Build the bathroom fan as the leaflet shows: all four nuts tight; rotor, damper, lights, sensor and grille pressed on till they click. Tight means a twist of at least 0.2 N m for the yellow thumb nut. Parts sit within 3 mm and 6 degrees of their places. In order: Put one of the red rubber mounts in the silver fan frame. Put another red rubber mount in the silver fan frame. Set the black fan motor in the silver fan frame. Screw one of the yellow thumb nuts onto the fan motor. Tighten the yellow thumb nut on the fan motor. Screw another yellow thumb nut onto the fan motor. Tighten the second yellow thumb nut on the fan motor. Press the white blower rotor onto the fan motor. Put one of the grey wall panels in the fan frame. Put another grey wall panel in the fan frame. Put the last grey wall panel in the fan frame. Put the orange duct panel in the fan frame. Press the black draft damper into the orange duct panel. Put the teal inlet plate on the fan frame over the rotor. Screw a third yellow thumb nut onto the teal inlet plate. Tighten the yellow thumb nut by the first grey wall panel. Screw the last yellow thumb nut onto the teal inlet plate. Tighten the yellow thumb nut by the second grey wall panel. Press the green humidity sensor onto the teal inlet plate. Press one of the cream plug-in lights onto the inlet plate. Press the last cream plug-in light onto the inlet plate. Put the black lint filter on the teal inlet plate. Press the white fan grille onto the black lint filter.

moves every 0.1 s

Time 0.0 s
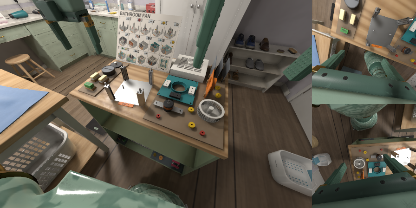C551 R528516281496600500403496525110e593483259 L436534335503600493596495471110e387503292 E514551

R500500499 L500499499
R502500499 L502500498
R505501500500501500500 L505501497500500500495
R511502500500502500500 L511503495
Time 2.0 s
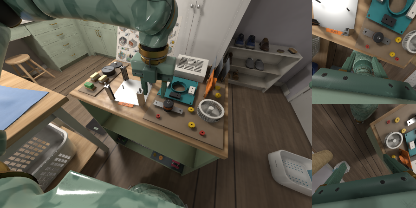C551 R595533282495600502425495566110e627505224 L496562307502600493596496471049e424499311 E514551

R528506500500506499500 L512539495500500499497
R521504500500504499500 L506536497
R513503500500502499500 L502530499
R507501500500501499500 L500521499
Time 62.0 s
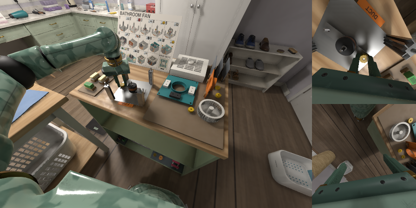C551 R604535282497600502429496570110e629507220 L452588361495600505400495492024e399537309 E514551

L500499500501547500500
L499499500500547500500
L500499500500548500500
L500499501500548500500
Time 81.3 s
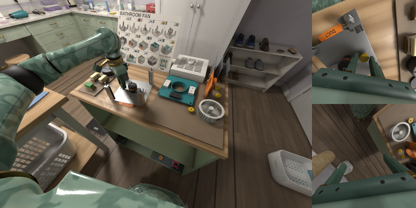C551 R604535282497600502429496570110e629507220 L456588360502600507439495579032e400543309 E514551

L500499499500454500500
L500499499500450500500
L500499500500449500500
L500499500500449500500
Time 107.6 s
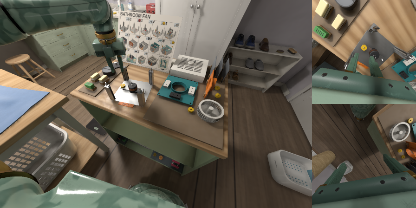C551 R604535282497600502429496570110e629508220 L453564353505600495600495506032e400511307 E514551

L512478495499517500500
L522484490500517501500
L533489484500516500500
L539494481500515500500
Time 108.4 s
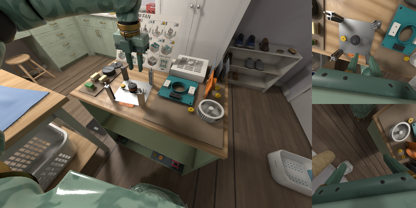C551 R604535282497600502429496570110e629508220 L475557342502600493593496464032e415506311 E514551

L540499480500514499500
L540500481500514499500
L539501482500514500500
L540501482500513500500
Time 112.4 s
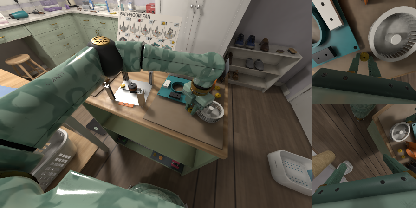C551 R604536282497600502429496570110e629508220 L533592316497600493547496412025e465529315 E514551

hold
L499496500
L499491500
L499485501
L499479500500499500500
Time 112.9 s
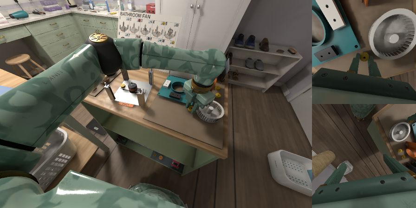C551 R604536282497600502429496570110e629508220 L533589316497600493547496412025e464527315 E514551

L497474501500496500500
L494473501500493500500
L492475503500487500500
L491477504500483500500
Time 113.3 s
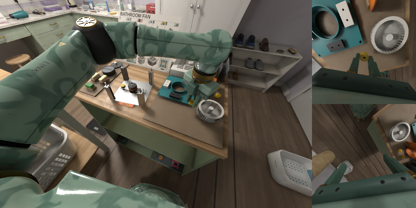C551 R604536282497600502429496570110e629508220 L531580317498600493554496416025e462519315 E514551

L490478504499481500500
L489479505499481500500
L489480505500481500500
L489480505500481501500
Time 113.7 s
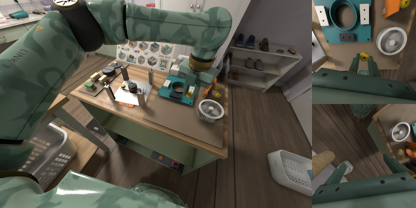C551 R604536282497600502429496570110e629508220 L528571318500600492575495434025e458511314 E514551

L488481505500481501500
L487482506500481500500
L486485506500481500500
L485487507500481500500
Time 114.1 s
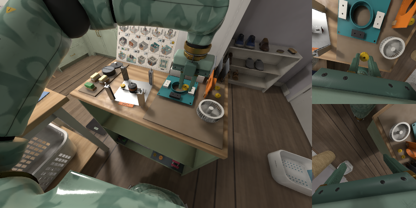C551 R604536282497600502429496570110e629508220 L523562320502600493592495461025e453504313 E514551

L483488509500481500500
L480489511500481500500
L478491513500481500500
L476494513500481500500
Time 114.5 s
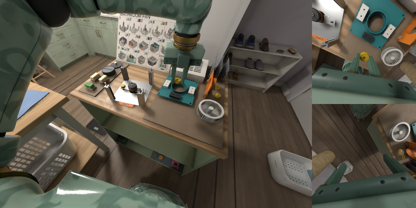C551 R604536282497600502429496570110e629508220 L516558324504600494599495488025e446499312 E514551

L474497514500481500500
L473499514500481500500
L472499515500481501500
L472499514500481501500
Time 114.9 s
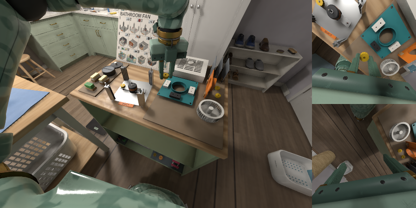C551 R604536282497600502429496570110e629508220 L508557330506600495599495512025e437497311 E514551

L472499515500481500500
L473499515500481500500
L473500515500481500500
L474501514500481500500
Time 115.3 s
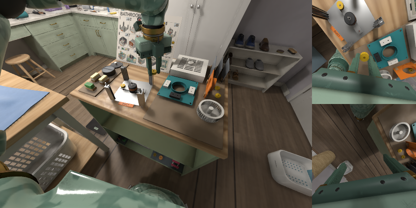C551 R604535282497600502429496570110e629508220 L498557337507600496592495539025e429495310 E514551

L474501514500481500500
L475503514500481500500
L478510512500481500500e486509502
L483520510500481501500
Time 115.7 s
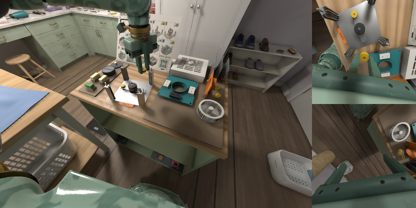C551 R604535282497600502429496570110e629508220 L488559343508600498577495564025e423497309 E514551

L490530506500483501500
L497534502501486500500
L500532499501492500500
L500525499
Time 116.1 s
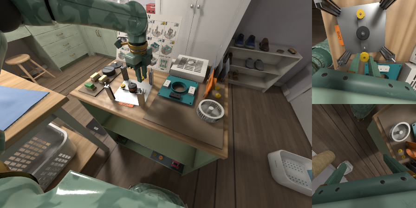C551 R604535282497600502429496570110e629508220 L485573346507600500560496580025e422502312 E514551

L499518499
L499510499
L500504499
hold
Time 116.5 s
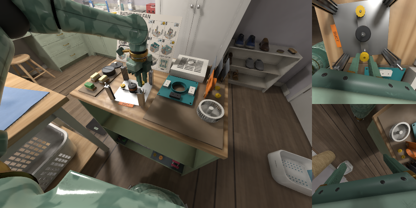C551 R604535282497600502429496570110e629508220 L485578346507600500560495580025e422505313 E514551

hold
hold
L500502500
L500505500
L500507501
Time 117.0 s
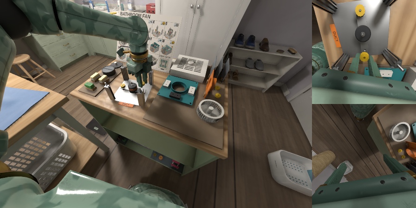C551 R604535282497600502429496570110e629508220 L485579346507600500560495580025e422505313 E514551

L500508501
L501509501
L501509500
L500507500
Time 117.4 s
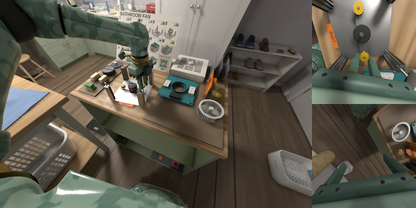C551 R604535282497600502429496570110e629508220 L485583347507600500560495580025e422507314 E514551

L499505499500501500500
L499503499500506499500
L500502499500511499500
L500501499500513500500
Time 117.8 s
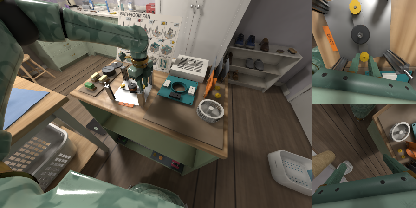C551 R604535282497600502429496570110e629508220 L485585346508600499566495575025e422509314 E514551

L500501499500514501500
L500501499500514500500
L499501499500514500500
L499501500500514500500
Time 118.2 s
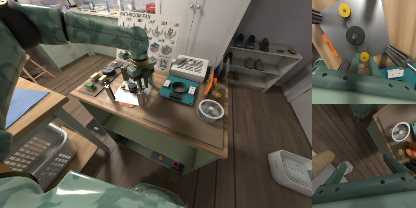C551 R604535282497600502429496570110e629508220 L484586346508600498579495562025e421511315 E514551

L499502499500514500500
L500503499500514500500
L500502499500513500500
L500500500500509500500
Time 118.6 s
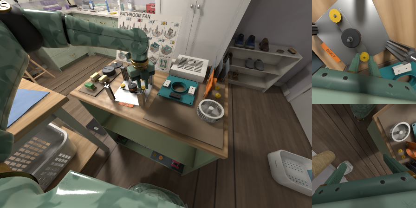C551 R604535282497600502429496570110e629508220 L483587345506600496591496542025e420513315 E514551

hold
hold
L500501499
L500503499
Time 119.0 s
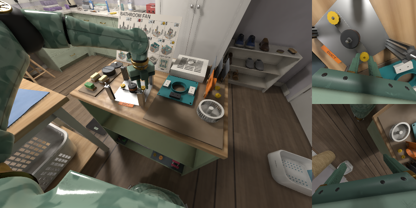C551 R604535282497600502429496570110e629508220 L483587345506600496592496539025e420514315 E514551

L500505499
L500504500
L500502500
hold
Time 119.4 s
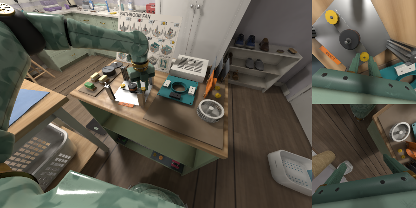C551 R604535282497600502429496570110e629508220 L483588345506600496592496539025e420515316 E514551

hold
L501500500500500499515
L501500500500500499507
hold
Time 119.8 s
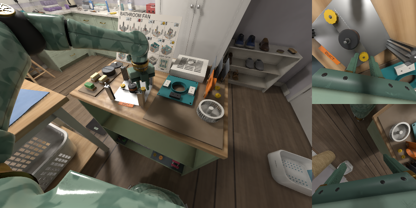C551 R604535282497600502429496570110e629507220 L483589345507600496592495539032e420515315 E514551

L499499499
hold
L500499500500499500500
L500500500500497500500
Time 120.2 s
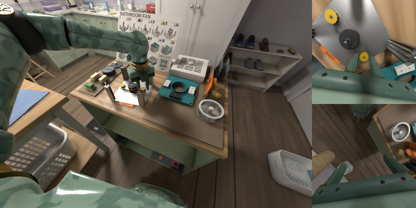C551 R604535282497600502429496570110e629508220 L483588345507600496592495540032e420515315 E514551

L499500500500495500500
L499500500500492500500
L499499501500489500500
L499499501500488500500
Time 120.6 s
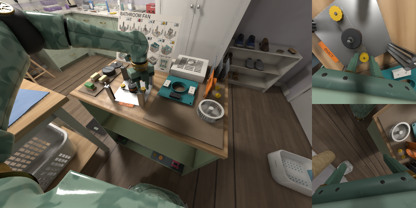C551 R604535282497600502429496570110e629508220 L484588346508600497585495552032e420514315 E514551

L499499501500487500500
L499500500500486500500
L499499500500488500500
L500499501500491500500
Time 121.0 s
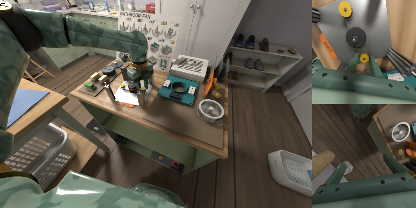C551 R604535282497600502429496570110e629508220 L484588347508600498575495566032e421513315 E514551

L500499501500494500500
L500499500500496500500
hold
hold
hold
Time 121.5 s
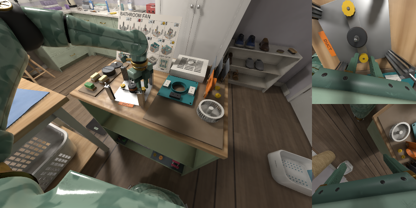C551 R604535282497600502429496570110e629508220 L484588347508600498571495570032e421512315 E514551

L499501500
L499501499500500500497
L499501499
L499500499501500500497
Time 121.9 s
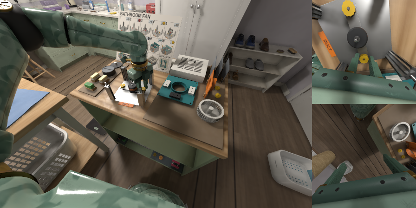C551 R604535282497600502429496570110e629508220 L484589347508600499571495570026e421512315 E514551

hold
L500499500500500500497
hold
L500499500500500500497
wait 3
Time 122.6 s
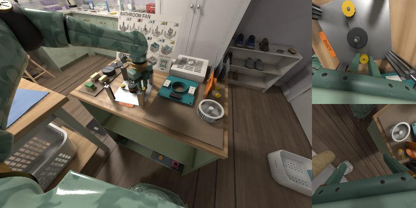C551 R604535282497600502429496570110e629508220 L484589347508600499571495570024e421512315 E514551

L500499500500510500500
L500499499500522500500
L500499499500534500500
L500499499500544500500
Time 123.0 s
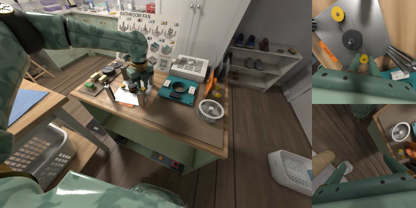C551 R604535282497600502429496570110e629507220 L483589346507600497588495547024e420515315 E514551

L500499499500549500500
L500499499500549500500
L499499499500549500500
L499499499500549500500
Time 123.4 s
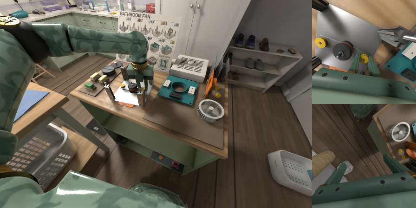C551 R604535282497600502429496570110e629507220 L480589345503600493597495478024e418521316 E514551

L499499499500549500500
L499499499500549500500
L499499499500549500500
L499499499500549500500e498508501
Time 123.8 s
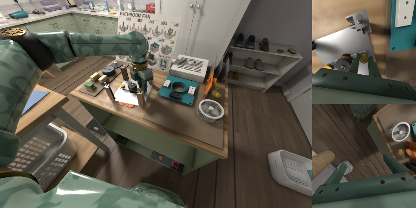C551 R604535282497600502429496570110e629507220 L477589347498600493558495419024e417526316 E514551

L499499499500549500500
L499499499500550500500
L499499499500549500500
L499499500500549500500
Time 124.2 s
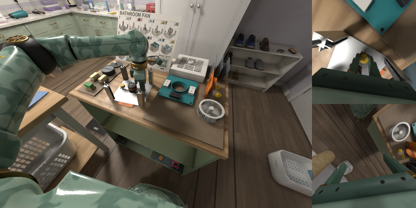C551 R604535281497600502429496570110e629507220 L476588349494600496491495401024e416529316 E514551

L499499500500549500500
L499499500501549500500
L499499500501549500500
L499499500500549500500
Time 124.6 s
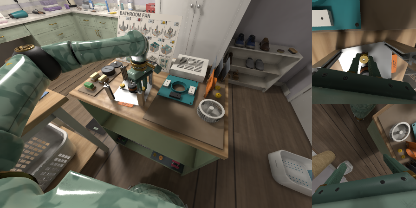C551 R604535281497600502429496570110e629507220 L477588352493600501428495431024e416535316 E514551

L499499500500549500500
L499499500500549500500
L499499501501549500500
L499499501501549500500
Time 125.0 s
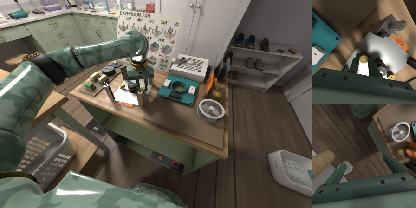C551 R604535281497600502429496570110e629507220 L480588353495600506400495496024e416540316 E514551

L499499500500549500500
L499499500500549500500
L500499500500549500500
L500499500501549500500
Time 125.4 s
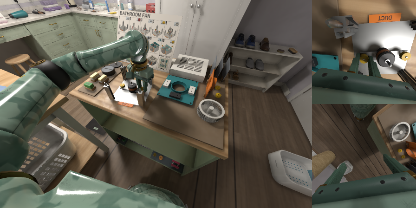C551 R604535281497600502429496570110e629507220 L483588353500600507422495563024e417545316 E514551

L500499500501550499500
L500499500500550500500
L500499500500549500500
L500499500500547500500
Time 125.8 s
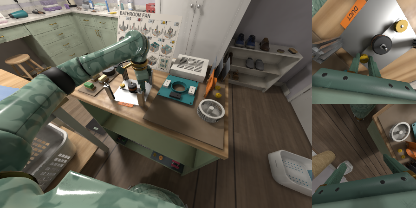C551 R604535281497600502429496570110e629507220 L485588350505600505483495598024e418550315 E514551

L500499500500539500500
L500499500500528500500
L500499500500515500500
hold
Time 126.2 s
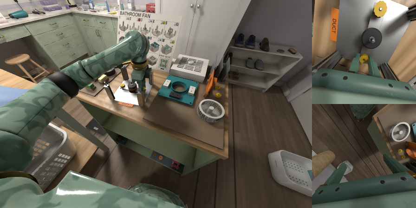C551 R604535281497600502429496570110e629507220 L485588348507600503526496596024e420553315 E514551

L500499500500501500500
hold
hold
L500499500500499500508
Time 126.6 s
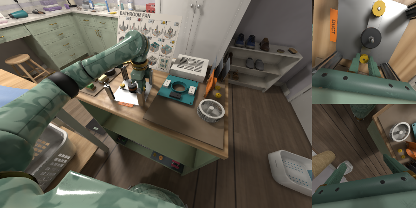C551 R604535282497600502429496570110e629507220 L485588348507600503527496596024e420553315 E514551

hold
hold
hold
L500500499500498500500
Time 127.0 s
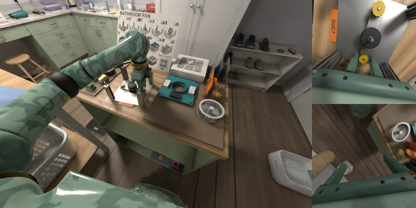C551 R604535282497600502429496570110e629507220 L485588349507600503527496596032e420552315 E514551

L500500499500490500500
L500499499500480500500
L500499499500467500500
L500499500500456500500
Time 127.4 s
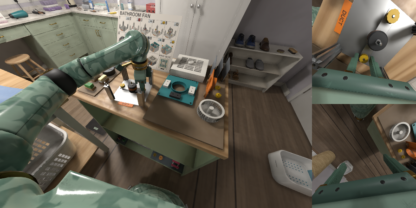C551 R604535281497600502429496570110e629507220 L485588350505600505491496599032e419550315 E514551

L500500500500451500500
L499499500501451500500
L499499499501451500500
L500499499500451499500
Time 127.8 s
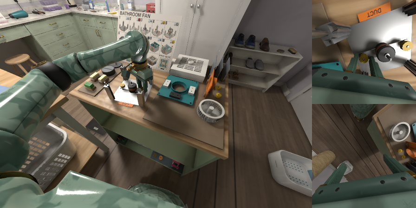C551 R604535281497600502429496570110e629507220 L483588353501600508427495568032e417545316 E514551

L500499499500451499500
L500499499500451500500
L500499499500451500500
L500499500500451500500
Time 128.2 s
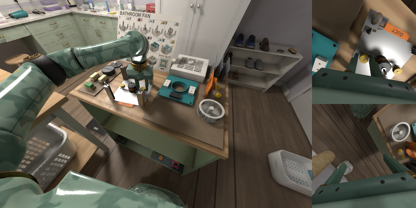C551 R604535281497600502429496570110e629507220 L481588354496600507401495512032e416540316 E514551

L499499500500451500500
L500499500500451500500
L500499499500451500500
L500499499500451500500
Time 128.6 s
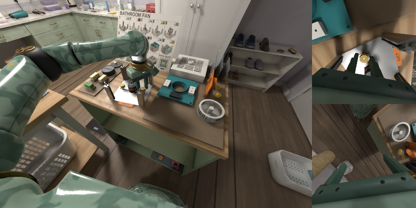C551 R604535281497600502429496570110e629507220 L478588353492600502423495437032e416535316 E514551

L500499499500451500500
L500499500500451500500
L500499500500451500500
L500499500500451500500
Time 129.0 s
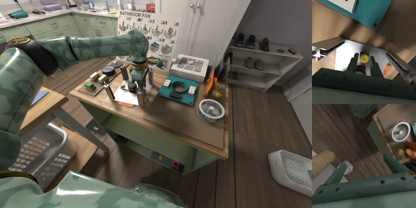C551 R604535281497600502429496570110e629507220 L476588350493600497484495401032e416530316 E514551

L500499499500451500500
L500499499500451500500
L500499499500451499500
L500500499500451499500
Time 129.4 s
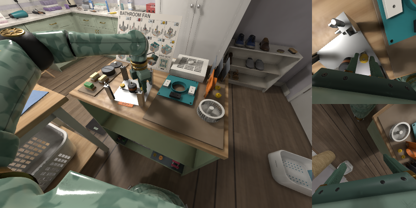C551 R604535281497600502429496570110e629507220 L477588347497600493553495415032e417525316 E514551

L499499500500451500500
L499499500500451500500
L500500500500450500500
L500500499500451500500
